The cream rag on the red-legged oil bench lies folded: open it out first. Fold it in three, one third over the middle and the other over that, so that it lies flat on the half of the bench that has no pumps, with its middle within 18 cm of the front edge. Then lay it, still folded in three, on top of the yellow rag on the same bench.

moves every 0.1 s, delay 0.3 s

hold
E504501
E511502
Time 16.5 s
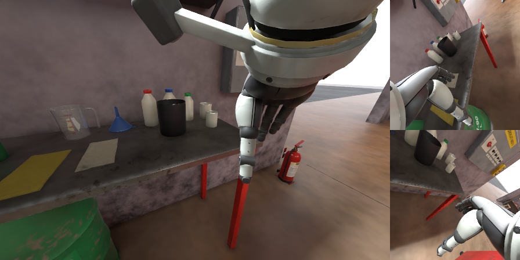C523 R513520289500600500536500593081t513490603i518589604m503590605r489590602l476588586e582490255 L410512279500600500464500407081t513510603i518411604m503410605r489410602l476412586e362535242 E521523

E516502
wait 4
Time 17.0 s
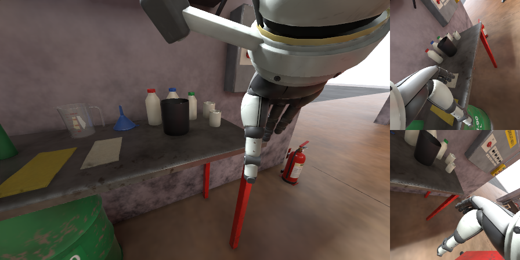C524 R515520288500600500539500592081t513490603i518589604m503590605r489590602l476588586e583490252 L411512282500600500461500408081t513510603i518411604m503410605r489410602l476412586e363534246 E523524

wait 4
Li499500500m500508500r500503501
Li497500500m500529494r500520500l501510505
Li496500500m501546476r501549484l504536503
Li496500500m502542464r502551462l506553484
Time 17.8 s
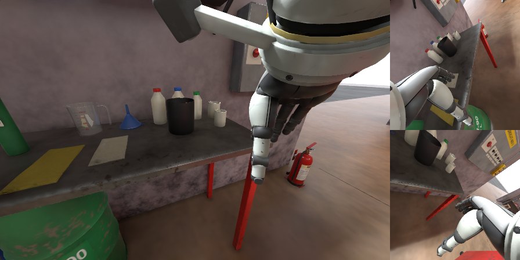C524 R517520287500600500541500591081t513490603i518589604m503590605r489590602l476588586e584490250 L413512284500600500459500409081t513510603i518411604m503411605r489410602l476412586e363534249 E524524

Lm503523468r502533458l504542462
hold
Lm500502493l500501480
Lm500500495r500500497l501500495
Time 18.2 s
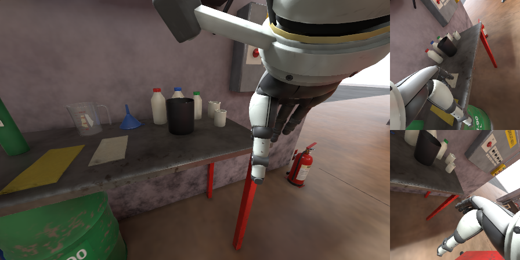C524 R517520287500600500541500591081t513490603i518589604m503590605r489590602l476588586e584490250 L413512284500600500459500409061t513510603i513412604m505462572r491466569l482466572e363534249 E524524

Lr500499496l501500496
Ri499500500m500492500r500497501
Ri497500500m500471494r500480499l501490505 Ll500500498
Ri496500500m501454476r501451484l504464503
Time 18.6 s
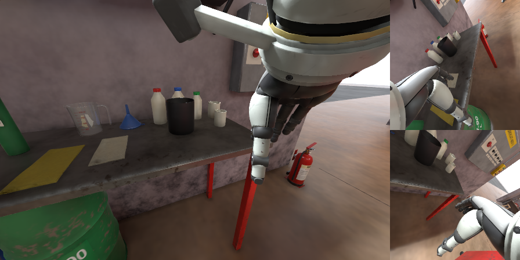C524 R517520287500600500541500591081t513490603i518589604m503590605r489590602l476588586e584490250 L413512284500600500459500409060t513511603i513412604m505463563r491467558l482468552e363534249 E524524

Ri496500500m502458464r502450462l506447484
Rm502477468r502468458l505458462
Rm501493482l502482463
Rm500498493l500498479
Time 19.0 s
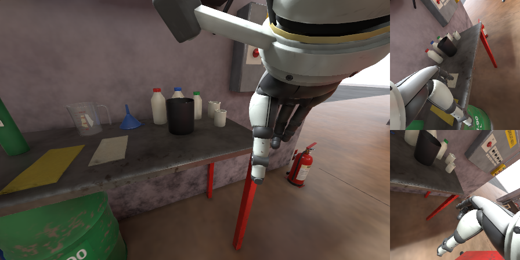C524 R517520287500600500541500591064t513490603i514589604m504544583r490543587l480551589e584490250 L413512284500600500459500409061t513511603i513412604m505463563r492466556l482468550e363534249 E524524

Rm500500495
R500502501r500500496l500500497e500504503 L500502501
R501510502499500500500m500500498r500501497e501521515 L501508503499500500500e502505501
R502519504498500501500r500500498e501537526 L502517504498500501500e503514501
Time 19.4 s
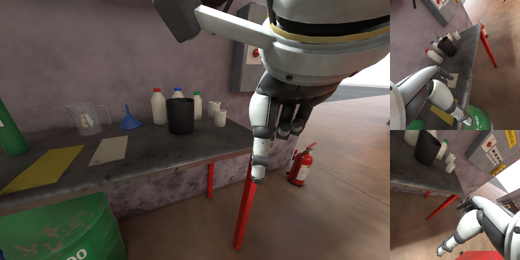C524 R517520287500600500541500591061t513489603i513589604m505536565r491533559l482532552e584490250 L413512284500600500459500409061t513511603i513412604m505463563r492466556l482468550e363534249 E524524

R502527505498500501500e501544530 L503525507498500501500e504521502
R503533507497500501500e502543526 L505529511496500502500e504521505
R503533508496500502500e505537519 L505527513495500502500e504516507
R503526507496500502500e504529513 L504520510495500502500e504512509
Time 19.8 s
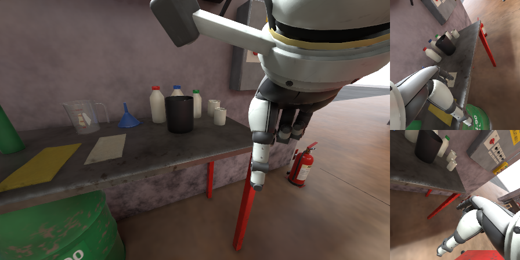C524 R516521286499600498541502591061t513489603i513589604m505537563r492534556l482533550e583494252 L412512283499600498458497409061t513511603i513412604m505463563r492466556l482468550e362532246 E524524

R502513504 L502509505e502507507
R500502501
hold
hold
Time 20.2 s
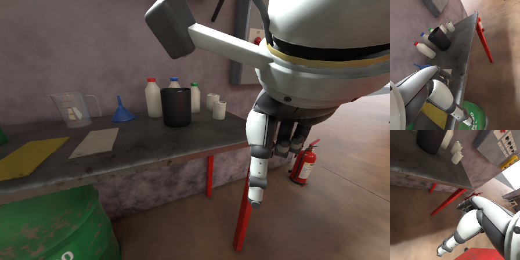C524 R515524283496600493541508591061t513489603i513589604m505537563r492533556l482532550e582500256 L412513282496600491459490410061t513511603i513412604m505463563r492466556l482468550e362530243 E524524

hold
R494503520501500503500t500502501i500494502e499496499 L499508522501494500500t500498501i500502501
R488504539504500506500t500505501i500491501e495498503 L498515542503488500500t500495501i500505501e500501502
R486507550505500507500t500508501i500488501e491506510 L497520554502486500500t500492501i500508501e500496502
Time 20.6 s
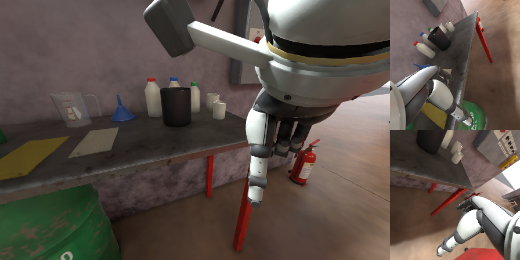C524 R515524283497600493541508591061t513489603i513589604m505537563r492533556l482532550e582501256 L412513282496600491459490410061t513511603i513412604m505463563r492466556l482468550e362531244 E524524

R485507550505500508500t500510501i500489500 L497519554503486500500t500490501
R485507548505500508500t500510501i500490500 L497519552503486500500t500490501i500504500
R485507549505501508500i500490500 L498519553503486499500t500493500i500504500
R485507550505501508500t500506499i500494500 L498519553503486500500t500498501i500509501m500500499r500500499l500500499
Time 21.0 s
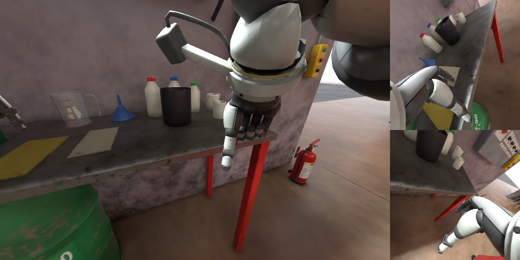C524 R510526299489599498541506591050t513495604i513577605m505537563r492533556l482532550e580501258 L411519299497600493474493404052t513505604i513419606m505463563r492466556l482468550e362530245 E524524

R485507549505500508500t500507499i500496500e483520516 L498519553504486500500t500508498i499500500m500501500l500499500
R485507549506500508500t500508499i500496500 L498519553504486500500t500505499i500500499m500501500
R485508549505501508500t500508500 L497519553503485500500t500501498i500498499
R485507549505501508500t500507500i501489499m500500499r500500499 L497519553503485500500
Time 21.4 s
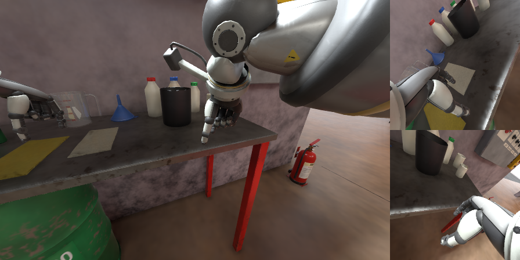C524 R502529323476597505541505591033t513507605i513567605m505537563r492533556l482532550e572509266 L410528324499600497496497400042t513499606i513427606m505463562r492467555l482467550e364527255 E524524

R485507549506500508500t500499500i500499500m501500500 L497520550504487500500t500496500m500499500
R485507549506500508500t500501500m501500500e476505510 L497521540503490500500l500501500
R484507548505501508500m500500501e472494508 L496522528502494500500
R484506548505501508500t500502500m499500500e468489507 L496523519
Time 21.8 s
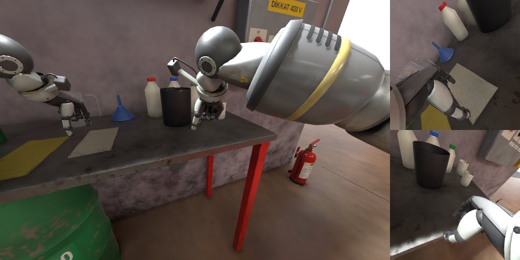C524 R496532344466593512541503591021t513514605i513559605m505536562r492533555l482532550e563515272 L409536346499600501516501401043t513500604i513425605m505464562r492466555l482467550e368527267 E524524

R486505545506500507500e468497507 L495522514r500500501
R492504529504500505500e478504506 L497515508
R497503511
hold
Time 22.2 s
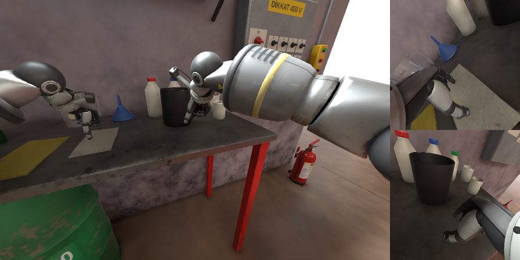C524 R490534364456588519541501591023t513514605i513563605m505536562r492533555l482532550e550513275 L408545355499600502521502402041t513497605i513425605m505463562r492467555l482468550e369528270 E524524

hold
hold
hold
R500499500 L500500500
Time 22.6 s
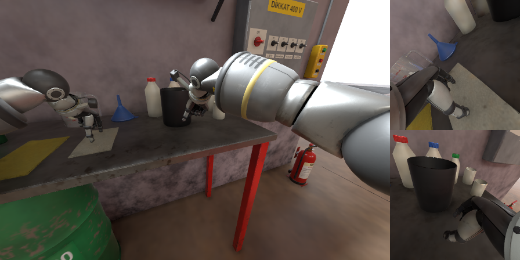C524 R489534367454587520541501591023t513515605i513563605m505536562r492533555l482532550e548514276 L407547356499600503522503402041t513497605i513425605m505463562r492467556l482468550e369528270 E524524

L500501500
hold
L500501500
L500501500
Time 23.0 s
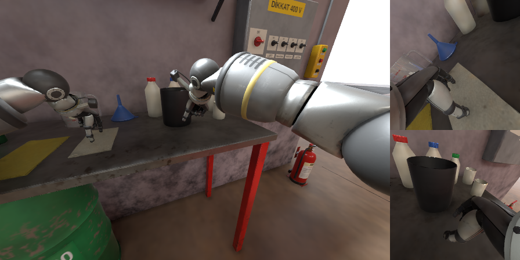C524 R489535367454587520541501591023t513515605i513563605m505536562r492533555l482532550e548514276 L407547356499600503522503402041t513497605i513425605m505463562r492467556l482468550e369528270 E524524

hold
hold
hold
L500501500
hold
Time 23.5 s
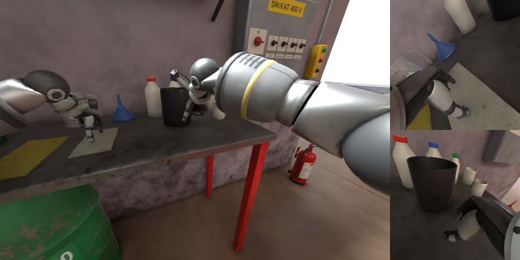C524 R489535367454587520541501591023t513515605i513563605m505536562r492533555l482532550e548514276 L407547356499600503522503402041t513497605i513425605m505463562r492467556l482468550e369528270 E524524

L500501500
L500502500
hold
hold
hold
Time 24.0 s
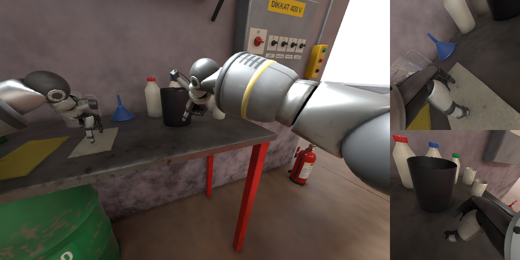C524 R489535367454587520541501591023t513515605i513563605m505536562r492533555l482532550e548514276 L407548356499600503522503402041t513497605i513425605m505463562r492467556l482468550e369528270 E524524

hold
L500501500
L500503500
L500503500
L500502500
hold
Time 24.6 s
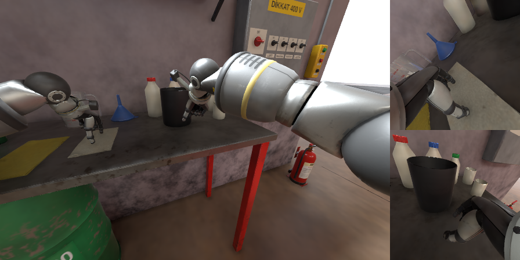C524 R489535367454587520541501591023t513515605i513563605m505536562r492533555l482532550e548514276 L407548356499600503522503402041t513497605i513425605m505463562r492467556l482468550e369528269 E524524

hold
hold
hold
L500501500
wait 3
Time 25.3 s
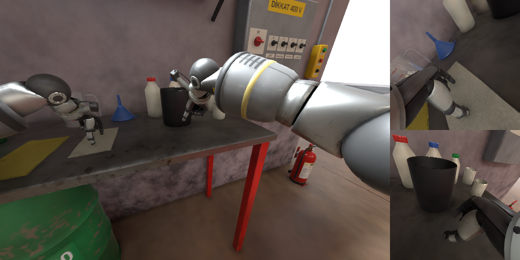C524 R489535367454587520541501591023t513515605i513563605m505536562r492533555l482532550e548514276 L407549356499600503522503402041t513497605i513425605m505463562r492467556l482468550e369528269 E524524

hold
L500501500
L500502500
L500502500
L500502500
L500502500
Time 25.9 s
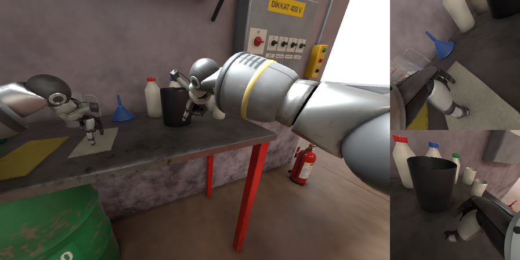C524 R489535367454587520541501591023t513515605i513563605m505536562r492533555l482532550e548514276 L407550356499600503522503402041t513497605i513425605m505463562r492467556l482468550e369528269 E524524

L500502500
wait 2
L506502501500498500500t500500499
L517503503500495500500
L525503505500492500500
L528502505500491500500t501499500
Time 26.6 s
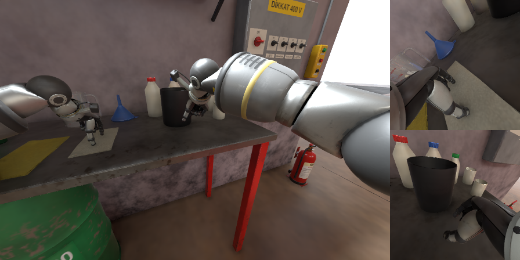C524 R489535367454587520541501591023t513515605i513563605m505536562r492533555l482532550e548514276 L407550356499600502522502402041t513497605i513425605m505463562r492467556l482468550e369528269 E524524

L527502505500491500500
L527502505500491500500
L528502505500491501500
L528502505501491501500t502499501
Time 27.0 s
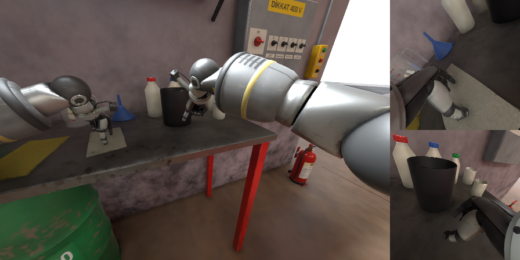C524 R489535367454587520541501591023t513515605i513563605m505536562r492533555l482532550e548514276 L417550358500600502533502406041t512498604i513425605m505463562r492467556l482468550e372529277 E524524

L527502505501491500500
L527503505500491500500
L528503505500491500500
L528503505500491501500
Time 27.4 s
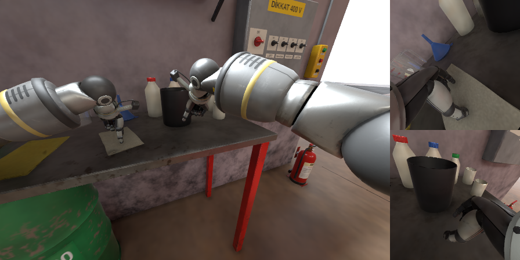C524 R489535367454587520541501591023t513515605i513563605m505536562r492533555l482532550e548514276 L429550360499600502545503411041t511497604i513425605m505463562r492467556l482468550e379529287 E524524

L527503505500491501500t503499500
L528502505500491501500
L528502505501491500500
L528503505501491500500
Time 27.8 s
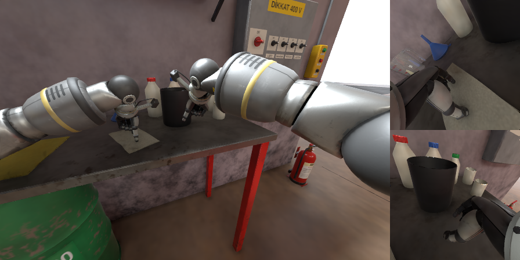C524 R489535367454587520541501591023t513515605i513563605m505536562r492533555l482532550e548514276 L440550361499600502556502417041t511497604i513425605m505463562r492467556l482468550e388529297 E524524

L521503504500493501500
L511503502500497501500
hold
Lt503500500
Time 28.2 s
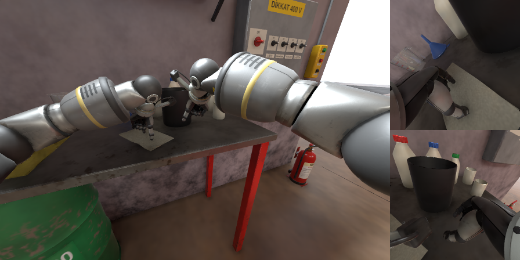C524 R489534367454587520541501591023t513515605i513563605m505536562r492533555l482532550e548514276 L451550363499600502566502425040t513496604i513425605m505463562r492467556l482468550e399529306 E524524

hold
R505504504501499502500 L499499502t500496500i500504500
R515511510503496506500e518507497 L495492506501499500500t499493500i500508500
R518513510504496507500e520508497 L493489511503498498500t499490500i500511500e496489498
R511506505502498505500 L492491516506496495500t499495500i500505500r500500499e495487496
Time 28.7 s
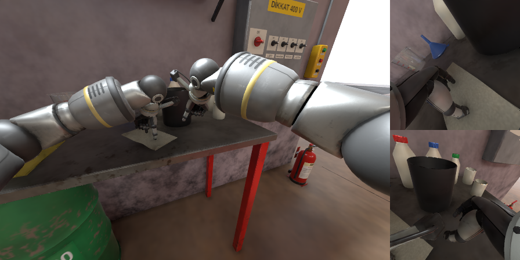C524 R489534367454587520541501591023t513515605i513563605m505536562r492533555l482532550e548514276 L453550364499600502567502426040t513496604i513425605m505463562r492467556l482468550e402528307 E524524

L490495519508494493500t501483498i502516498m500500498r500500498l501499498e495491496
R499500500500500500500 L490498521508494493500t500500501i500501500m500501500r500499500l501500500e494499496
L492500521508494493500t500501500i500501500r500500501
R500501501 L493500520509494492500t500504501i499495501m500500501r500500501l500500501
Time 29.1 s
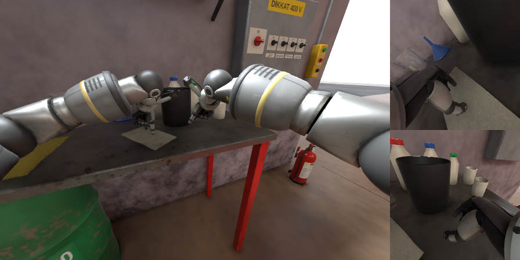C524 R494538370447582521537500593023t513515605i513563605m505536562r492533555l482532550e554517275 L450547368502600506569503428027t513488604i513434605m505463562r492467556l482468550e401525306 E524524

L495503517507495494500t500501500
L498510511504498497500
L501512506
hold
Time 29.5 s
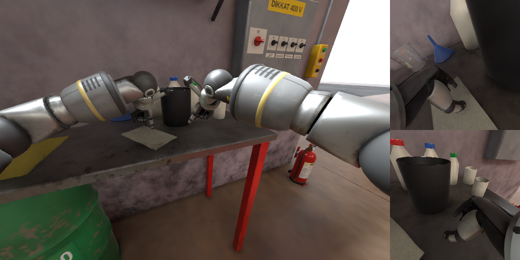C524 R494538370447582521537500593023t513515605i513563605m505536562r492533555l482532550e554517275 L447546378513597520577503436022t513485605i513437605m505464562r492466556l482467550e399525305 E524524

hold
hold
R500500500
L500501500
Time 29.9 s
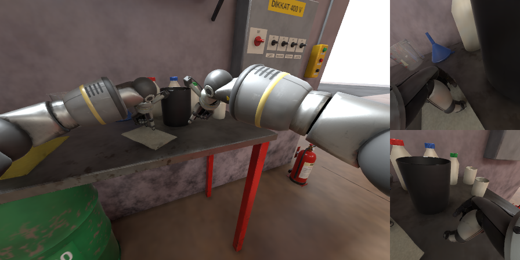C524 R494538370447582521537500593023t513515605i513563605m505536562r492533555l482532550e554517275 L447549380514597522577503436023t513485605i513437605m505463562r492466556l482467550e399526305 E524524

L500502500
hold
L500502501
L500503501t500496500i500504500
L501502500t500495500i500505500
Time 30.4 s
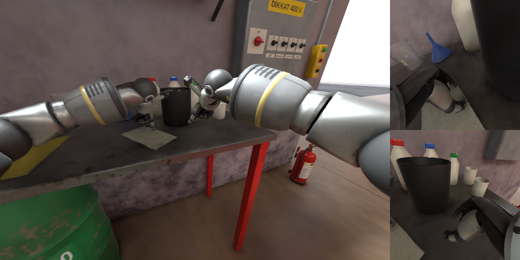C524 R494538370447582521537500593023t513515605i513563605m505536562r492533555l482532550e554517275 L447550380514597522577503436023t513485605i513437605m505463562r492466556l482467550e399526305 E524524

L500502500t500495500i500505500
Lt500495500i500506500
Lt499496500i500506500
Lt499496500i500506500
Lt499496500i500506500
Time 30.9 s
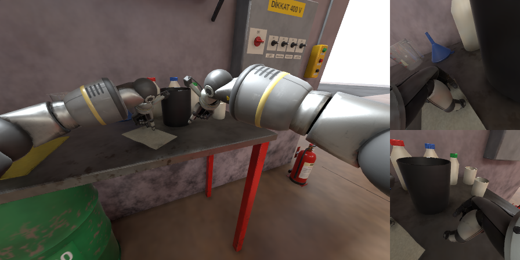C524 R494538370447582521537500593023t513515605i513563605m505536562r492533555l482532550e554517275 L447550381514597522577503436016t513481605i513441606m505463562r492466556l482467550e399526305 E524524

Lt499496500i500506500
Lt499496500i501506500
Lt499495500i501507500
Lt499495500i501506500
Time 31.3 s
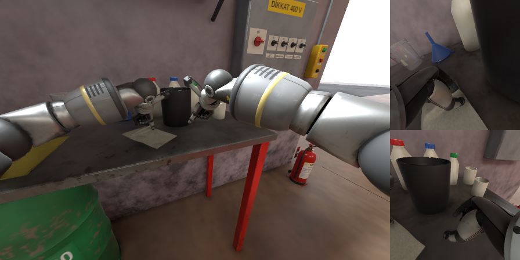C524 R494538370447582521537500593023t513515605i513563605m505536562r492533555l482532550e554517275 L447550381514597522577503436010t514477605i513448606m505463562r492466556l482467550e399526305 E524524

Lt499495500i501507499
Lt499495500i501507498
L500501500t499494500
Lt499493499i500501499
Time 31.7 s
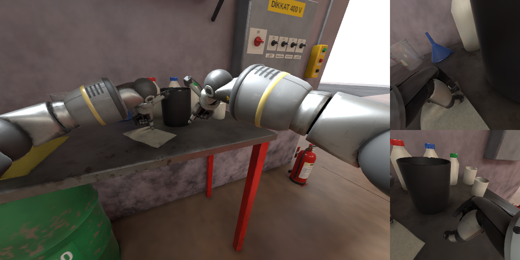C524 R494538370447582521537500593023t513515605i513563605m505536562r492533555l482532550e554517275 L447550381514597522577503436001t513472605i514454606m505463562r492466556l482467550e399526305 E524524

L500502500t500492497i501507497
Lt500486495i502514495m500500498r500500498l500500498
Lt501481493i503518492m500500497
Lt501480493i502517492r500500497l501500498
